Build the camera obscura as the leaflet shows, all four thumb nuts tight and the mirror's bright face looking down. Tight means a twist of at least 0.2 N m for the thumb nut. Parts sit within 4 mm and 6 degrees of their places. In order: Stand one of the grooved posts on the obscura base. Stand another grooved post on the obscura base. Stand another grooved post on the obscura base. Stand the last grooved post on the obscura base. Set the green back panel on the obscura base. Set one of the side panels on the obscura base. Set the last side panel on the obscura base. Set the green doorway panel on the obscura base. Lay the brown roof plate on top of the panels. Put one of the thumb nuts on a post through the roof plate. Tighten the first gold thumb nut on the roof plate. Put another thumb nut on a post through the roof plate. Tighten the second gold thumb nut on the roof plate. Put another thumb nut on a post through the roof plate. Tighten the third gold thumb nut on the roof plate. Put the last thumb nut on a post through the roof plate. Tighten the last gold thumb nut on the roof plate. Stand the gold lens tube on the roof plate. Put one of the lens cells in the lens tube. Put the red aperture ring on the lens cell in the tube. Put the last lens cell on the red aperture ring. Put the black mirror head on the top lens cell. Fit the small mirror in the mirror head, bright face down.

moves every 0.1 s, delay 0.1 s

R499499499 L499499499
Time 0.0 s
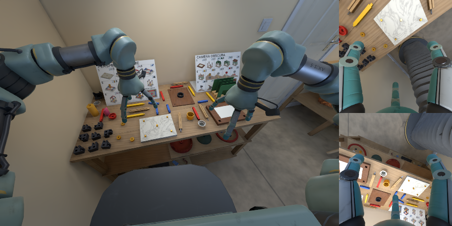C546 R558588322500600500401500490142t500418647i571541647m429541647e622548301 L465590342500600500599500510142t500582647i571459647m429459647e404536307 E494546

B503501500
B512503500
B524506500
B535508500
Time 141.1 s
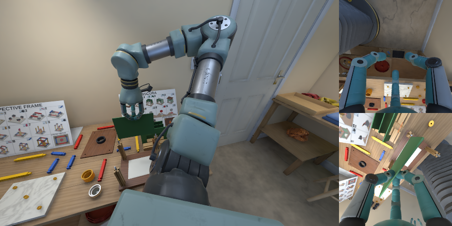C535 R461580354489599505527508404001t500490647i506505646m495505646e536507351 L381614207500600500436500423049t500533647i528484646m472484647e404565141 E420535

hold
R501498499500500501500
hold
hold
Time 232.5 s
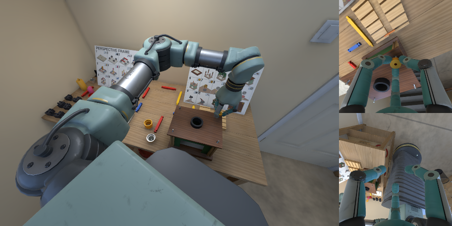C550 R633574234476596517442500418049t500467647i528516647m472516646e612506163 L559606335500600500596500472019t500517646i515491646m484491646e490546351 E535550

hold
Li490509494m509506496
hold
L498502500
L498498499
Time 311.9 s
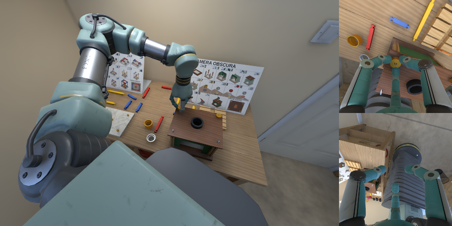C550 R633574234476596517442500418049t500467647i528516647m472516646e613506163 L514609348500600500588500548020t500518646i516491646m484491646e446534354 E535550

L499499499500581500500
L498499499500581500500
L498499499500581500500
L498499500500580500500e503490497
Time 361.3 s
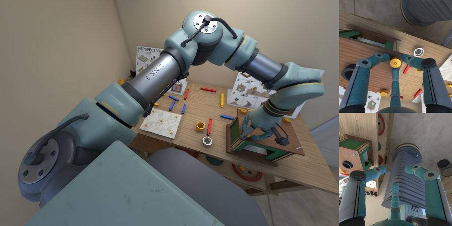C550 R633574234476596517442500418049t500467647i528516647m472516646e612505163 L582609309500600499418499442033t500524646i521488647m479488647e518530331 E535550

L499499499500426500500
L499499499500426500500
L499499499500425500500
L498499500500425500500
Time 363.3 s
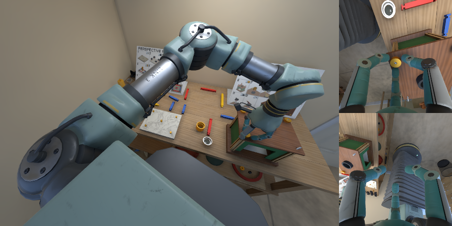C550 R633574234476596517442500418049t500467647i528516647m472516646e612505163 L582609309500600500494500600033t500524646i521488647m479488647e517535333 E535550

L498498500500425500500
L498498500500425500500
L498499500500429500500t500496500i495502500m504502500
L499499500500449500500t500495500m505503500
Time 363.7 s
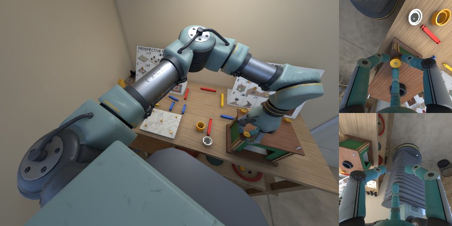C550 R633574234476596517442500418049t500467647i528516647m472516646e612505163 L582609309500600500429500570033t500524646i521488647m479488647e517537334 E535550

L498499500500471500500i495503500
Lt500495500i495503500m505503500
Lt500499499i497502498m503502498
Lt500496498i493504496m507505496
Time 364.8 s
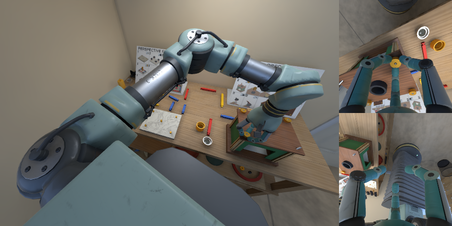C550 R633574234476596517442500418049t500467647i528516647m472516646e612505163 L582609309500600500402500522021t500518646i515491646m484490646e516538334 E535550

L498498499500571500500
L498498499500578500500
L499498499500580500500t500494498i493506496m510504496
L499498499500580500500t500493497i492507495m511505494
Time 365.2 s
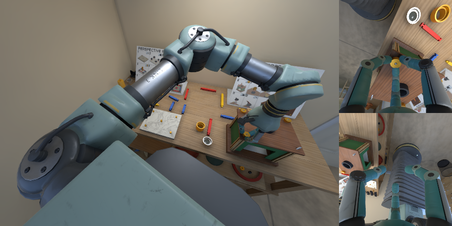C550 R633574234476596517442500418049t500467647i528516647m472516646e612505163 L582609309500600500443500582021t500518646i515490646m483491646e517536334 E535550

L499498500500580500500t500492497i491508495m513505494
L499498500500580500500t500492496m512505494
L499498500500581500500
L499498500500581499500
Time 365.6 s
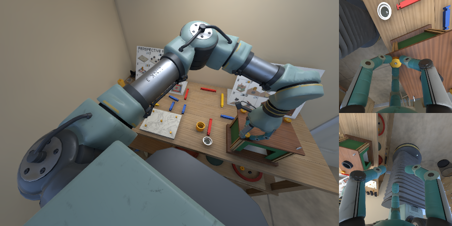C550 R633574234476596517442500418049t500467647i528516647m472516646e612505163 L582609309500600500528500596020t500518646i515491646m484491646e517534333 E535550

L499498500500581499500
L498498500500580499500
L498498500500580500500
L498498499500580500500
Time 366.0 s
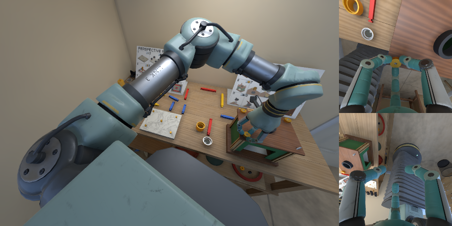C550 R633574234476596517442500418049t500467647i528516647m472516646e612505163 L582609309500600500593500538020t500518646i515491646m484491646e517533332 E535550

L498498499500581500500
L498498499500581500500
L498498499500581500500
L498498499500580500500
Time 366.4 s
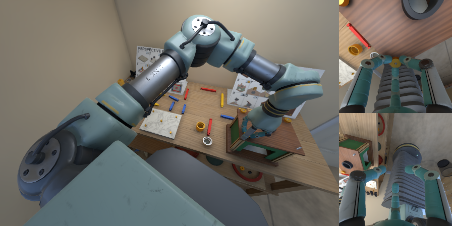C550 R633574234476596517442500418049t500467647i528516647m472516646e612505163 L582609309500600500587500451020t500518646i515492646m485491646e517531332 E535550

L498498499500580500500m510506495
L498498499500580500500
L498498499500580500500
L498498499500580500500
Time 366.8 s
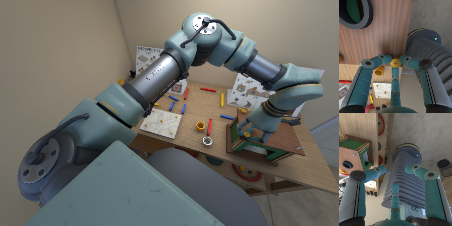C550 R633574234476596517442500418049t500467647i528516647m472516646e612505163 L582609309500600500517500401020t500518645i515491646m485491646e517530331 E535550

L498498500500581500500
L498498500500581500500
L498498499500581500500
L498498499500576500500t500494498i492506496m508505496
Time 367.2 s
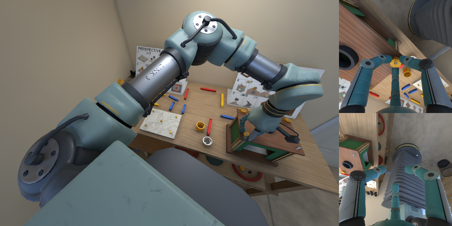C550 R633574234476596517442500418049t500467647i528516647m472516646e612505163 L582610309500600500442500418020t500518645i515491646m484491646e517530331 E535550

L498498499500555500500t500498499i497502499m503502499
L498498500500531500500t500501500i501500500m499500500
L498498500t500502500i502499500m499499500
L498498500t500503500i503499500m498498500
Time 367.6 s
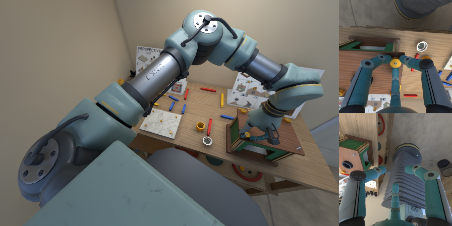C550 R633574234476596517442500418049t500467647i528516647m472516646e612505163 L582609309500600500403500475023t500519646i516490647m483490647e517529331 E535550

Lt500503500
Lt500501500i502500500
Lt500501500i503499500m498499500
L499499500500496500500t500501501
L498499500500477500500t500502501
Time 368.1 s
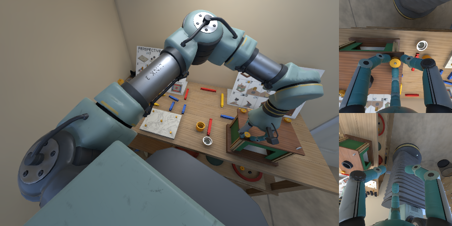C550 R633574234476596517442500418049t500467647i528516647m472516646e612505163 L582609309500600500403500476028t500522646i519489647m481489647e518529331 E535550

L498498500500454500500i501499500m499500500
L498498500500436500500m499500500
L498498499500427500500t500501500
L499499499500425500500
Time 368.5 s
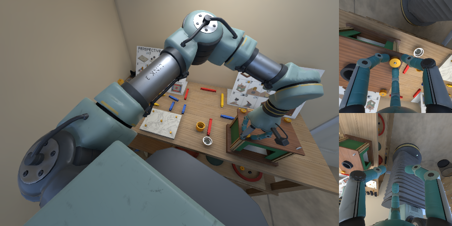C550 R633574234476596517442500418049t500467647i528516647m472516646e612505163 L582609309500600500414500450031t500523647i521488647m480488647e518529331 E535550

L499499500500424500500
L499499500500425500500
L498499500500425499500
L498499499500424499500
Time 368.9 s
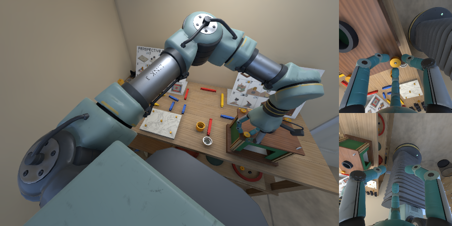C550 R633574234476596517442500418049t500467647i528516647m472516646e612505163 L582609309500600500489500401033t500524647i521488647m479488647e518530331 E535550

L498499499500424500500
L498498499500424500500
L498498500500424500500
L499498500500425500500
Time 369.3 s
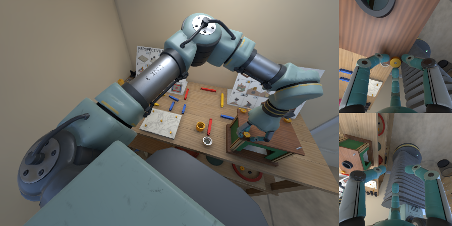C550 R633574234476596517442500418049t500467647i528516647m472516646e612505163 L582609309500600500567500426033t500524647i521488647m479488647e517531331 E535550

L499499500500425500500
L499499500500425500500
L498499499500424500500
L498499499500424500500
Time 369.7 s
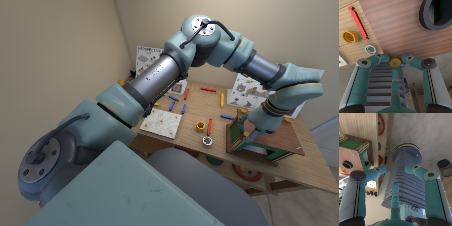C550 R633574234476596517442500418049t500467647i528516647m472516646e612505163 L582609309500600500600500501033t500524647i521488647m479488647e517531332 E535550

L498499499500424500500e501508502
L499499500500424500500
L499499500500424500500
L499498500500424500500
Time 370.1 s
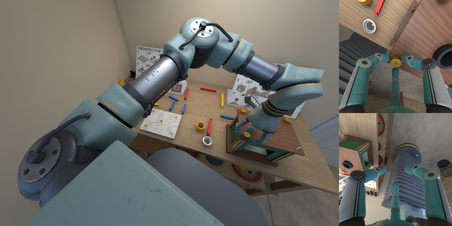C550 R633574234476596517442500418049t500467647i528516647m472516646e612505163 L582609309500600500573500568033t500524647i521488647m479488647e517533333 E535550

L498498499500425500500
L498498499500425500500
L498499499500425500500
L498499499500424500500
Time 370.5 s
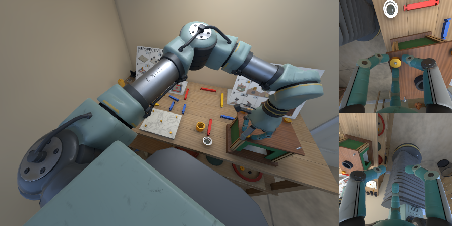C550 R633574234476596517442500418049t500467647i528516647m472516646e612506163 L582609309500600500487500599033t500524647i521488647m479488647e517535333 E535550

L498499500500428500500t500496500i496502500m504502500
L498499500500448500500t500495500i496503500
L498499500500471500500t500495500i496503500m504503500
L499499500500489500500t500495500i495503500m504503500
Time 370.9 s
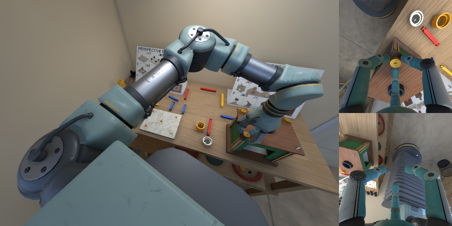C550 R633574234476596517442500418049t500467647i528516647m472516646e612506163 L582609309500600500421500561027t500521647i519489647m481489647e517537334 E535550

Lt500498499i497501499m503502499
Lt500496498i493503497m507504497
Lt500495497i492504495m508505495
hold
L498498499
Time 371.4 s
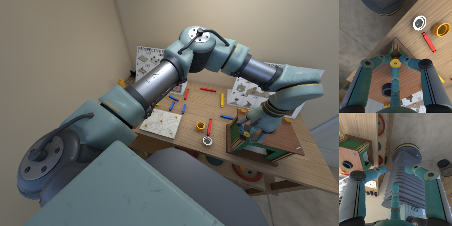C550 R633574234476596517442500418049t500467647i528516647m472516646e612506163 L582609309500600500415500553021t500518646i516491646m484490646e517537334 E535550

Lt500495497
Lt500494497i492504496m508505496
hold
Li492505496
Lm509506496
hold
L498497499
Lt500493497i491505496m509506495
Lm510506495
hold
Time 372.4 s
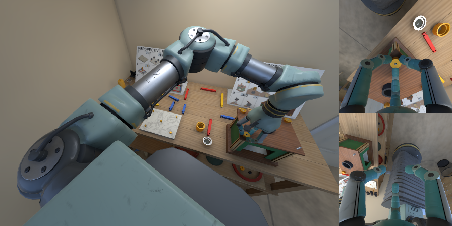C550 R633574234476596517442500418049t500467647i528516647m472516646e612505163 L582609309500600500415500553020t500518645i515491646m484491646e517537334 E535550

Li491506495
Lm511507494
Lt500492497
L498497499500513500500
L498497499500535500500
L498497499500557500500
L499498499500569500500
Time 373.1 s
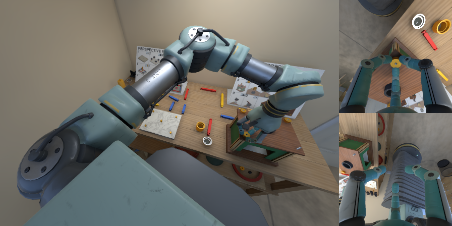C550 R633574234476596517442500418049t500467647i528516647m472516646e612505163 L582609309500600500422500563020t500518646i515491646m483491646e517536334 E535550

L499498499500574500500
L499498500500575500500
L499497500499576499500
L499497500500576500500
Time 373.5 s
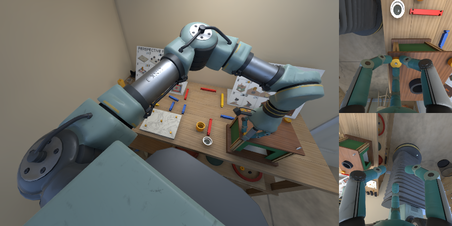C550 R633574234476596517442500418049t500467647i528516647m472516646e612506163 L582609309499600500479500598020t500518646i515491646m483492646e517534333 E535550

L499497500500576500500
L499498499500576500500
L499498499500576499500
L498498499500576499500
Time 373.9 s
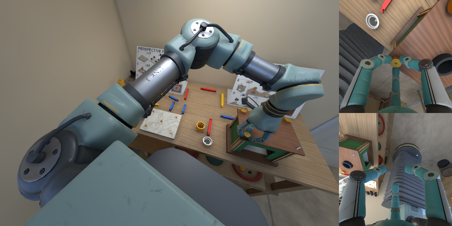C550 R633574234476596517442500418049t500467647i528516647m472516646e612506163 L582609309500600500568500574020t500518646i515491646m484492646e517533332 E535550

L498498499500576499500
L498498499500576500500i491507495m511505495
L498498499500576500500
L498498499500576500500
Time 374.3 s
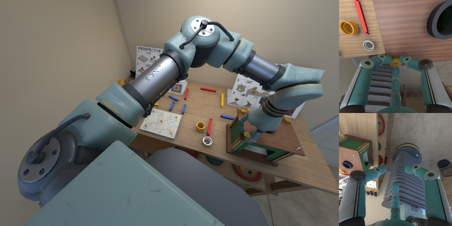C550 R633574234476596517442500418049t500467647i528516647m472516646e612506163 L582609309501600500600500498020t500518646i516492646m484491646e517532332 E535550

L498497499500576500500
L497497499500576500500
L497497499500576500500
L497498499500576500500
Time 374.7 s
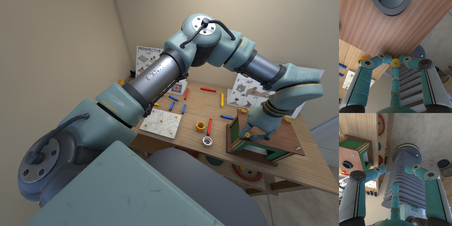C550 R633574234476596517442500418049t500467647i528516647m472516646e612506163 L582609309500600500565500424020t500518646i516492646m485491646e517531331 E535550

L498498499500576500500
L498498499500576500500
L498498499500576500500
L497498499500576500500
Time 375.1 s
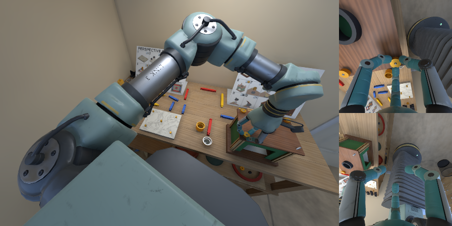C550 R633574234476596517442500418049t500467647i528516647m472516646e612505163 L582610309500600500497500400020t500518646i516491646m484491646e517530331 E535550

L497498500500576500500
L498498500500576500500i493510495m513502494
L499498500500563500500i493513495m514499495
L499498499500541500500i495515495m514496495
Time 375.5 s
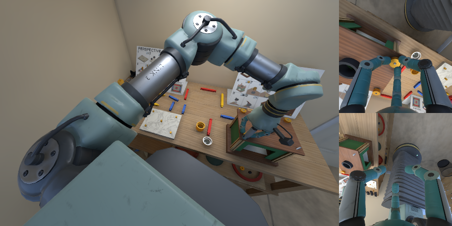C550 R633574234476596517442500418049t500467647i528516647m472516646e612505163 L582609309500600500417500445019t500516645i514487646m483497645e517529331 E535550

Li495516495m515494495
hold
hold
hold
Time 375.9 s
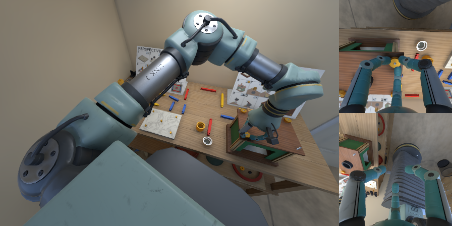C550 R633574234476596517442500418049t500467647i528516647m472516646e612506163 L582609309500600500403500476019t500516645i514487646m483497645e518529330 E535550

Lt500495498i494509496m510499497
Lt500498499i499504499m504498499
Lt500501500i501500500m499499500
Lt500502500i503500500m499498500
Lt500503500i504499500m498497500
Lt500504500i504498500m498497500
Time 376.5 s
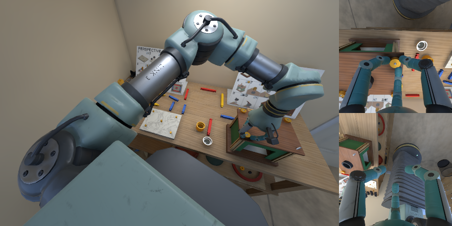C550 R633574234476596517442500418049t500467647i528516647m472516646e612506163 L582609309500600500403500477024t500518646i515486646m480497646e518529330 E535550

Lt500503500
Li501499500
L498499500500497500500
L498499500500482500500t500501500i501501500m500497500
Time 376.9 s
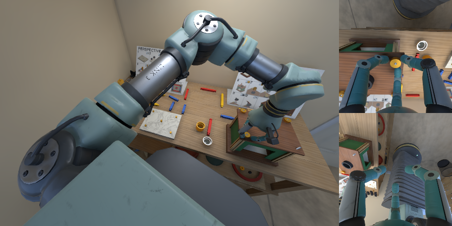C550 R633574234476596517442500418049t500467647i528516647m472516646e612506163 L582609309500600500403500477030t500522646i518485646m478494646e518529330 E535550

L498499500500464500500t500502500i502502500m501495500
L499498500500449500500t500502501
L499498500500446500500t500498501i499504501m504498501
L499498500500460499500t500497501i498504501
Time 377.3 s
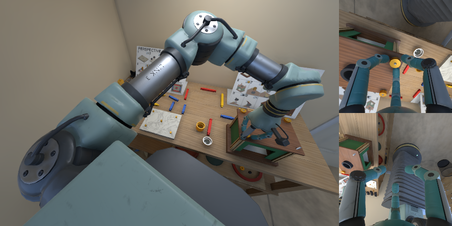C550 R633574234476596517442500418049t500467647i528516647m472516646e612506163 L582609309500600500418499442031t500523646i520486646m479490646e518529331 E535550

L498499500500477499500t500496500i497503500m504501500
Lt500495500i495503500m505502500
L498499500500498500500t500498499i496502498m503502498
Lt500494497i491506495m509505495
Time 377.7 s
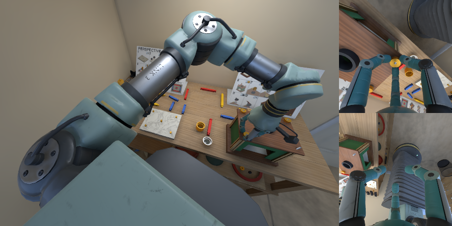C550 R633574234476596517442500418049t500467647i528516647m472516646e612506163 L582609309500600499437500422023t500519647i517490647m483490647e517530331 E535550

Lt500488494i484509491m516509491
Lt500485493i481511489m519511489
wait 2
L498498500500502500500t500487494i482509490
L498498500500512500500
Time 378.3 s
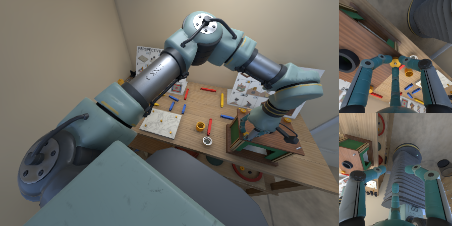C550 R633574234476596517442500418049t500467647i528516647m472516646e612506163 L582609309500600499437500422019t500517646i515492646m484491646e517530331 E535550

L498498499500524500500
L498498499500534500500
L498498499500538499500
L498498500500539499500i485513490m520508489
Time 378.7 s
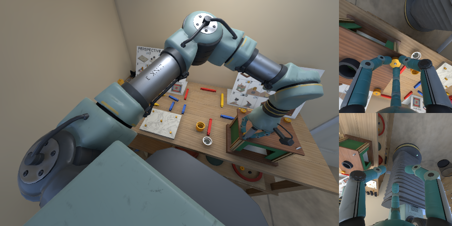C550 R633574234476596517442500418049t500467647i528516647m472516646e612505163 L582609309500600499419499441019t500517646i513489646m483493646e518530331 E535550

L498498500500538499500
L498498499500528500500t500489494i489515491m520502491
L498498499t500488494i487518490m522501491
Li488520490m522499491
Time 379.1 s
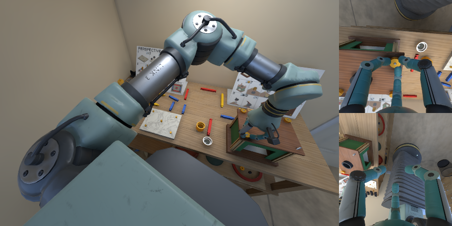C550 R633574234476596517442500418049t500467647i528516647m472516646e612505163 L582610309500600499403500475019t500516645i511486645m483497645e517529331 E535550

Li489521490m523498490
Li490522490
Li490523489m524497490
Lt500494497i493510495m512501495
